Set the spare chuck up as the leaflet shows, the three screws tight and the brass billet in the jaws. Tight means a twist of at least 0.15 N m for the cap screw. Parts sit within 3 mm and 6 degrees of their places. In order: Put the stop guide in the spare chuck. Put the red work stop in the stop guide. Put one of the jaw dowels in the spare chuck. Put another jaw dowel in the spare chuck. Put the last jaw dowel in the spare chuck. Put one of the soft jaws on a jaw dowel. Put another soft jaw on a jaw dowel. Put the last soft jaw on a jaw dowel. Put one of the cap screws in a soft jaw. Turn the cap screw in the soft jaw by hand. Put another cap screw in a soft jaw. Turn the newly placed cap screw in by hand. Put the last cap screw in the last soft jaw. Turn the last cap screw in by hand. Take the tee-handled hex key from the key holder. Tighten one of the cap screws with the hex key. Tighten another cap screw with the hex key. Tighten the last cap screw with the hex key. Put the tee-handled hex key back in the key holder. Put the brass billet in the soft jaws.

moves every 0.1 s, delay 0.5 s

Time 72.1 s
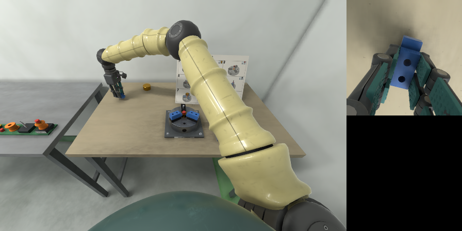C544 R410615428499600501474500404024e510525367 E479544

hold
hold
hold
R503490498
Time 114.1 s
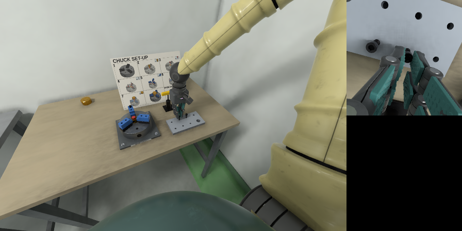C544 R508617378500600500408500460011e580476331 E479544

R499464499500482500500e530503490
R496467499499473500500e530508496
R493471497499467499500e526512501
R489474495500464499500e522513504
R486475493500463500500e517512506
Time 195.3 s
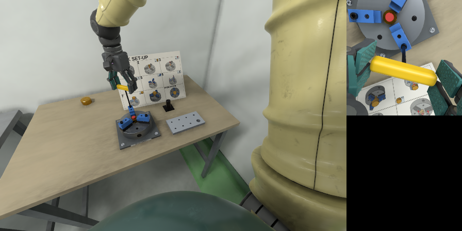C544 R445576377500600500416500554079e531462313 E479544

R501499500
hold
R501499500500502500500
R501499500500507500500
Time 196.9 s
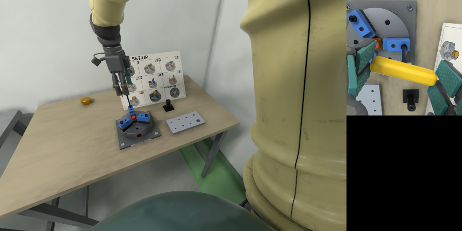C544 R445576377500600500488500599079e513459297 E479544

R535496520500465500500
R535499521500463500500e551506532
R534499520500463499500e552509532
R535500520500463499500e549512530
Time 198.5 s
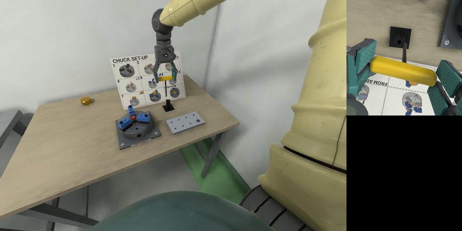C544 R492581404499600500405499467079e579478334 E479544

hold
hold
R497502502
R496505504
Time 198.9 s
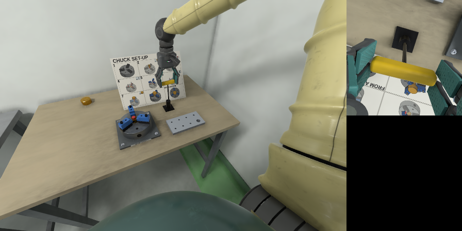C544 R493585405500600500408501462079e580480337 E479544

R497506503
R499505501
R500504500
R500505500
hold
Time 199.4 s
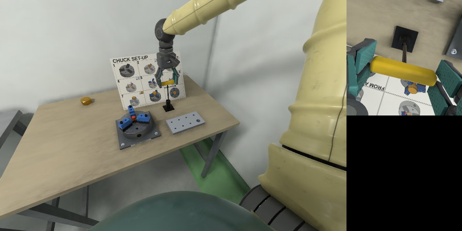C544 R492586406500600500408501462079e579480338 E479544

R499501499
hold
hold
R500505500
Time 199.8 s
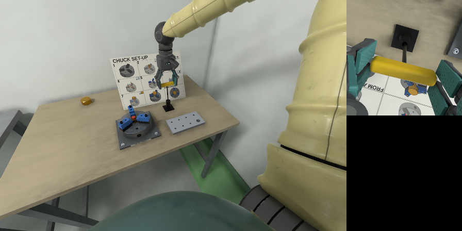C544 R492589406500600500408500462079e578481339 E479544

R500511500499500501500
R500514500
R500514499
R499513499
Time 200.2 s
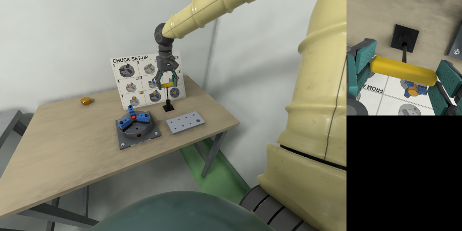C544 R492589406501600501408501462079e578481339 E479544

R499512499
R499511499
R499511500
R498508500
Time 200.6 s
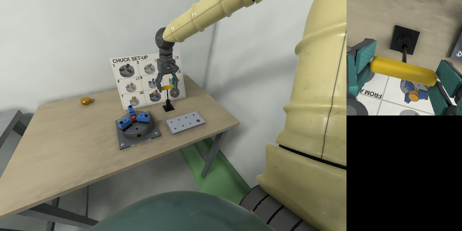C544 R492595406500600500408500462079e577482340 E479544

R498506501500500500518
R498504501
hold
hold
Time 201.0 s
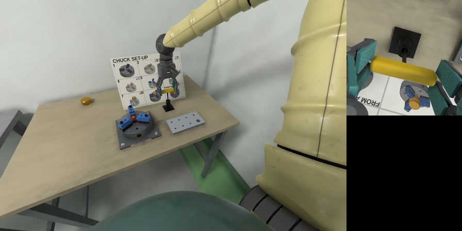C544 R492599406500600500408500462079e576483342 E479544

R501497499e505502501
R500490499
R499481499
R499470493
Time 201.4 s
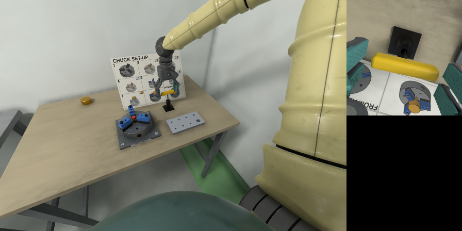C544 R492601406501600500408501462098e575484342 E479544

R500466484e512487482
R502475468e515486478
R504488455e514484474
R503495449e513485474
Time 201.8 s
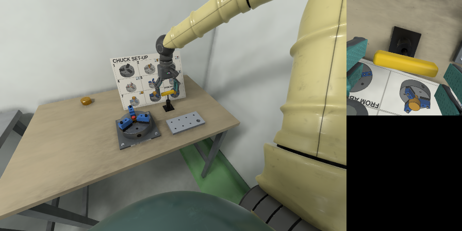C544 R492597406500600500408500462098e577483341 E479544

R502498448
R503500451
R503500457
R503499467e509494486
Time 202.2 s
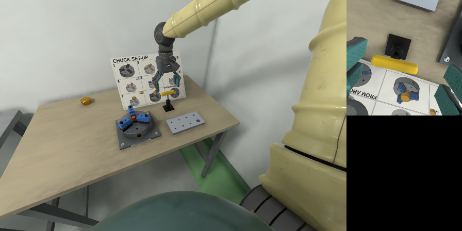C544 R493586393500600501408500462098e582476331 E479544

R502500477
R501501488
hold
hold
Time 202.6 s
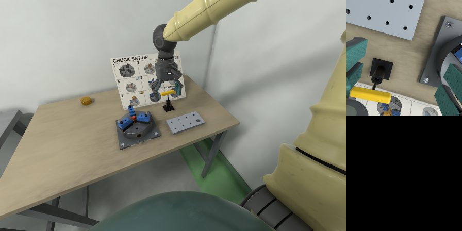C544 R494586372500600501408500462098e586470321 E479544

hold
hold
B500500507
B500500522
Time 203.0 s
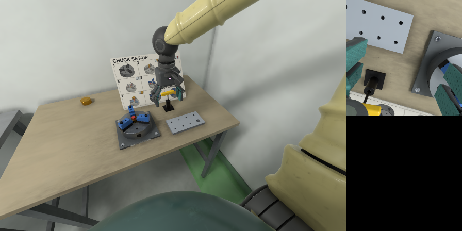C544 R495586366500600500408500462098e588469318 E479544

R498500500 B500500537
R497500500 B500500550
B500500561
R498500500 B500500568
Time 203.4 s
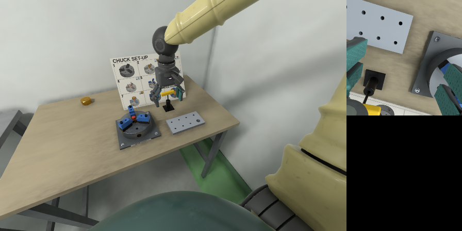C544 R495586366500600500408500462098e588469318 E479544

B500500571
B500500571
B500500567
B500500559
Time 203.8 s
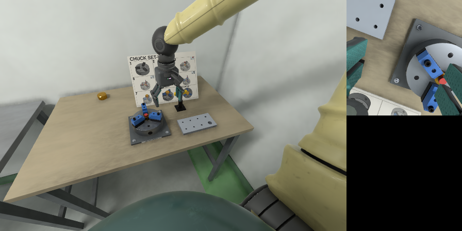C544 R494586366500600500408500462098e588469318 E479544

B500500547
R501499499 B499500534
B499500518
R502499499
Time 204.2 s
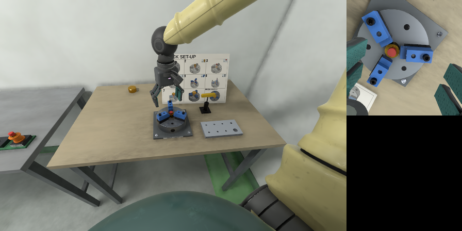C544 R494586366500600500408500462098e587469318 E479544

R502500500
hold
hold
hold
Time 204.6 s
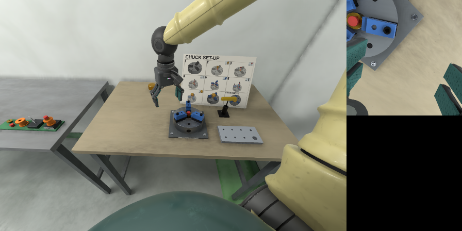C544 R494586366501600500408501462098e587469318 E479544

R496500510500500500487 B500500500
R493501521
R488502534500498500500
R485502543500497500500e484513527
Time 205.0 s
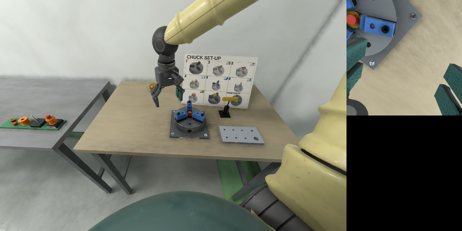C544 R495586366500600500408500462098e588469318 E479544

R484502549500496500500e482516531
R483502551500496500500e480517531
R482501552501496500500e479517530
R482501552501496500500e478518528
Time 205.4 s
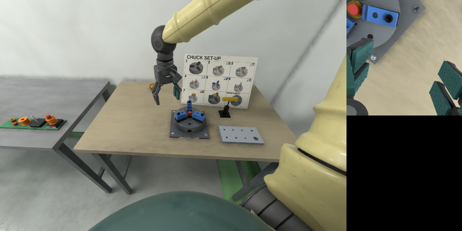C544 R492586375500600500408500460085e584471323 E479544

R482501553501495500500e476520528
R482503554501495500500e476522528
R481503553501496501500e475522527
R481502552501496501500e473523526
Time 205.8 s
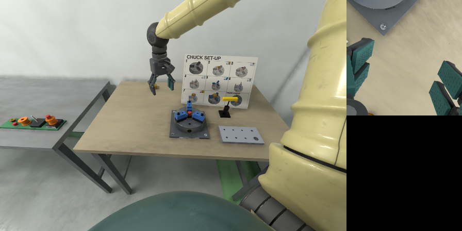C544 R485587397500600499411500455085e575479337 E479544

R481501552501495500500e471525525
R482502552501495500500e470528524
R482505553502496500500e468531524
R483509552502496500500e467534524
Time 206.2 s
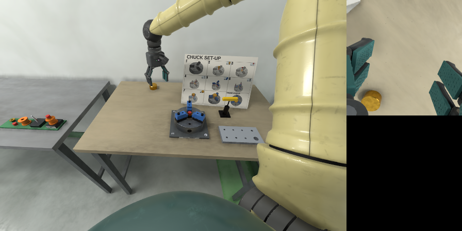C544 R477588420500600499414500449085e565488349 E479544

R483517549501495500500
R485526546501496500500
R488537536501496501500
R492542523502496501500
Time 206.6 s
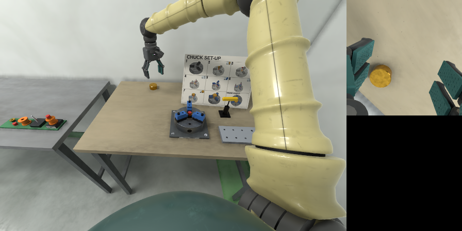C544 R469589443500600499418500443085e551501361 E479544

R496538512
R498530504501499500500e498516507
R498519500e501510505
R499510499
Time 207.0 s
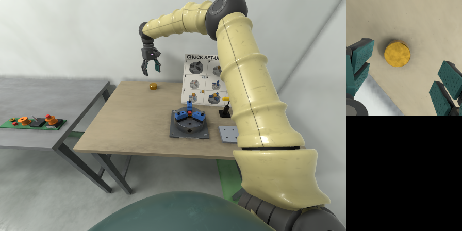C544 R463600462500600499422499438085e537518370 E479544

R500504499
hold
hold
hold
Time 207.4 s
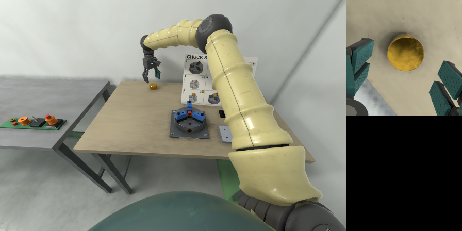C544 R462613465500600499423500436085e535526374 E479544

R501508498500500500490
R502516496
R502518497
R501515498
R500510499
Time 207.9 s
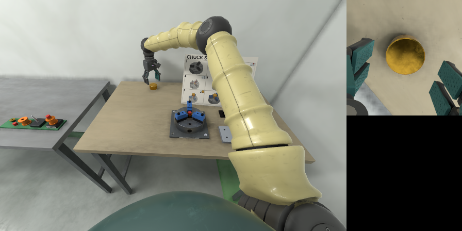C544 R462615465500600500423500436085e535527374 E479544

R500505499
hold
hold
R500500500501500500460
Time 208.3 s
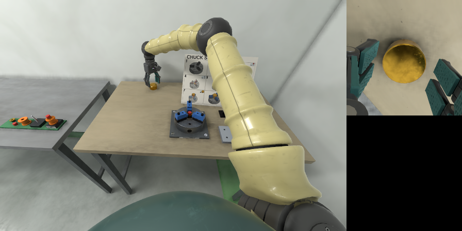C544 R463621464500600500423500436075e535528375 E479544

R500500500501500500460
R500500500500500500460
R499500500500500500460
R499498500500500500490
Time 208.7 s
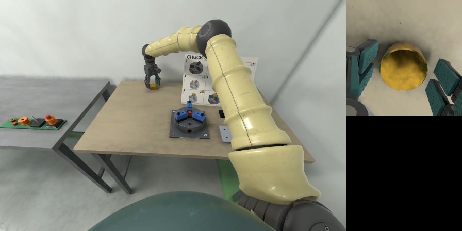C544 R463623464500600500423500436075e535529375 E479544

R499492500500500500490
R499482499500500500490
R500469498
R502460496e507483494
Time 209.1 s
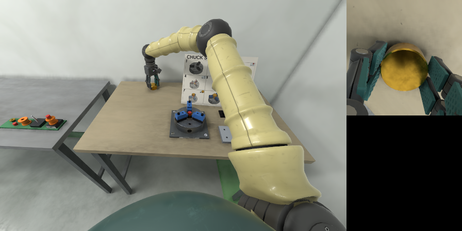C544 R463623464500600500423500436056e535529375 E479544

R505461491
R508468486
R507478485
R505486488
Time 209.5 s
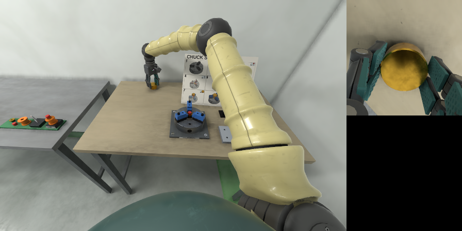C544 R463619464500600500423500436056e536525373 E479544

R503493493
hold
hold
hold
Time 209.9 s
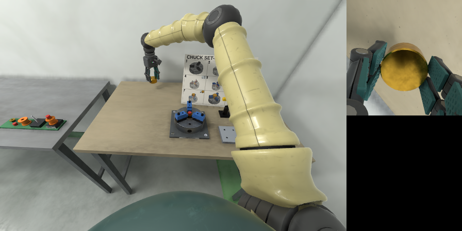C544 R465605460500600501423500436056e541516370 E479544

R500488497
R503479493
R511473483
R518474471e530474485
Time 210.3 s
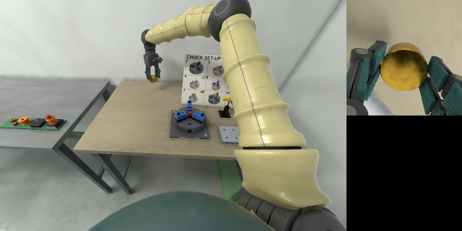C544 R466603457500600500423500436056e543515369 E479544

R523479462
R527486457
R528491455
R528494455e540480479
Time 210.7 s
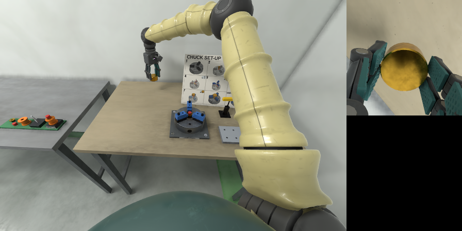C544 R468598455500600500423500436056e546510366 E479544

R528496455
R529497455
R528497455
R527498454e536488477
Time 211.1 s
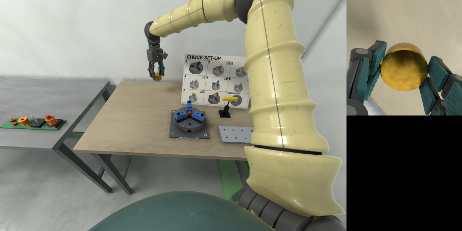C544 R478592439500600501423500436056e563497357 E479544

R528498455e537490477
R529498455e536491475
R528497454
R527497454
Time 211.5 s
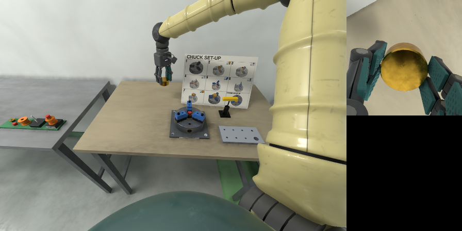C544 R490591420500600501423500436056e579489346 E479544

R527497454e534495472
R527498455e535498473
R527500457e533499473
R525502460e530501475
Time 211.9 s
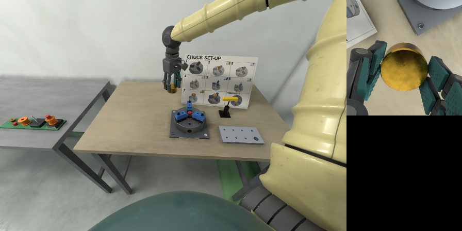C544 R502591401500600501423500436056e595485335 E479544

R519505469
R513507479
R506507490
R501505496
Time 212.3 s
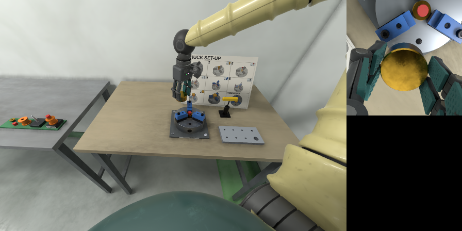C544 R514591381500600501423500436056e610483323 E479544

hold
R500499500
hold
hold
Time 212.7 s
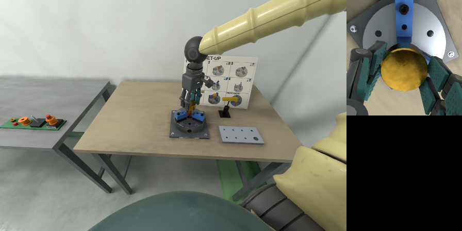C544 R522595370500600500423500436056e617484317 E479544

R499499501
R498500503
hold
R499499501
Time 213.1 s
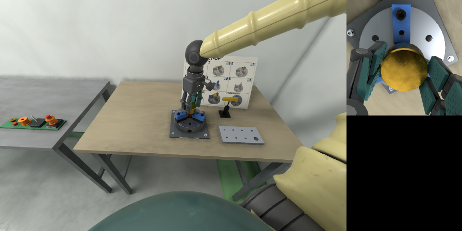C544 R522596369500600500423500436056e616484318 E479544

R500500499
R500501499
R499501500
R499501500
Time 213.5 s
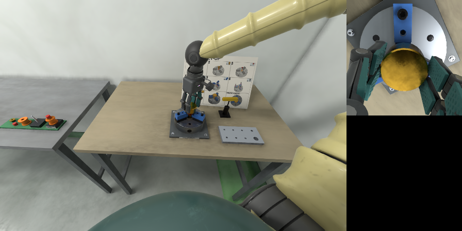C544 R522597370500600500423500436056e615484319 E479544

R499501499
R499501499
hold
hold
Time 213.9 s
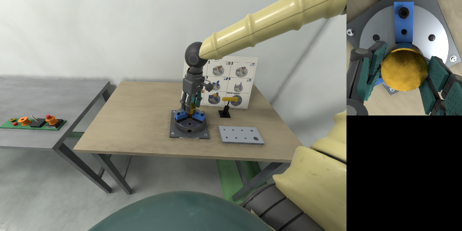C544 R522598370500600500423500436056e615484319 E479544

hold
R499499499
R499501499
R499502499
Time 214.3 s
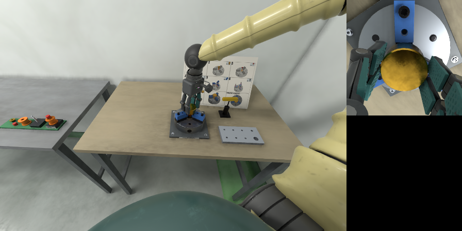C544 R522599371500600500423500436056e614484320 E479544

R499503499500500500514e503504503
Re503504502
hold
R500500500
R500498500
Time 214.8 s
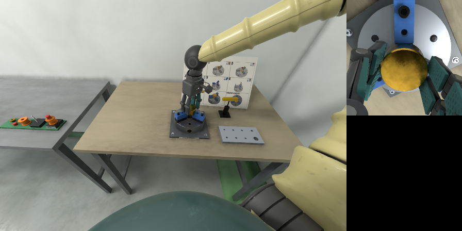C544 R522601371500600500423500436056e614484320 E479544

R500492500
R500484499
R500473498
R502464498e513499485
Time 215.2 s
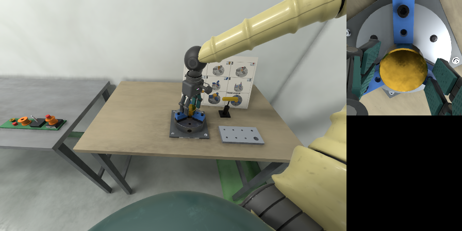C544 R522601371500600500423500436071e615485321 E479544

R506459494e530516490
R511459490499500500529e543532496
R517465487e545540499
R518473486500500500500e540540501
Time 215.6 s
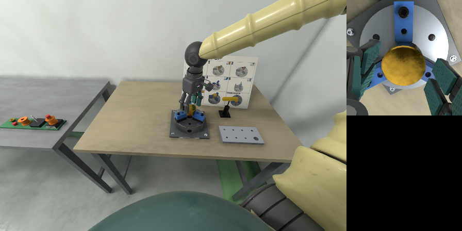C544 R522594370500600500423500436071e616483317 E479544

R514482488e530535503
R510489491e519527505
R505495495e509515504
hold
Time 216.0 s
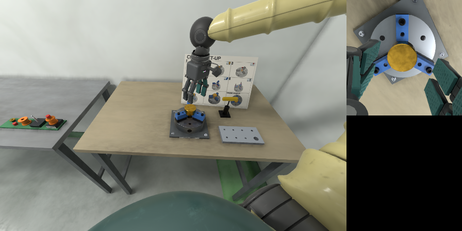C544 R526577366500600500423500436088e632495314 E479544

hold
hold
hold
hold
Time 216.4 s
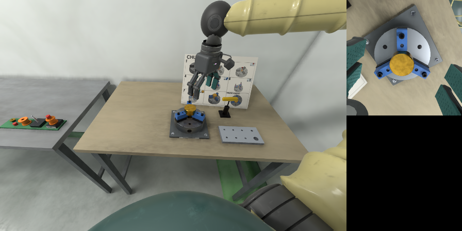C544 R531571362499600501423500436100e642507315 E479544

hold
hold
hold
hold
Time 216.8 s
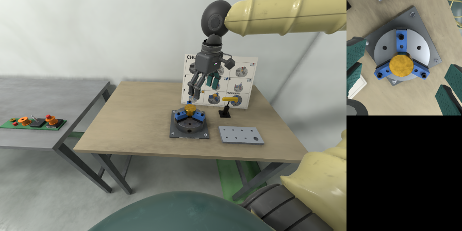C544 R531571363500600500423500436100e642507315 E479544

hold
hold
hold
hold
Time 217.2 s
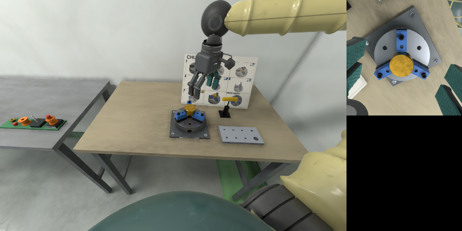C544 R531571363500600500423500436100e642506315 E479544

hold
hold
hold
hold
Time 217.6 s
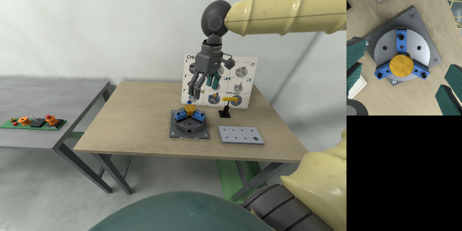C544 R531571363500600500423500436100e642506315 E479544

done
